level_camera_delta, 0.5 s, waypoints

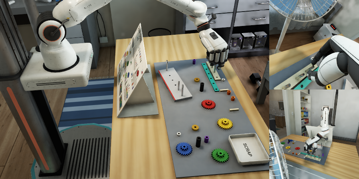R 369 775 1134, 2 100 -4, 55 -4 -83, 10, tips 21 44 176, 22 89 178, 9 62 105, -14 57 94, -31 56 85. Base. Camera 842, -5 63 78, 100 7 0

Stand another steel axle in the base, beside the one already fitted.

R500509501500500500491t500506500i501493500m500500500r500500500l500500500 B500500500
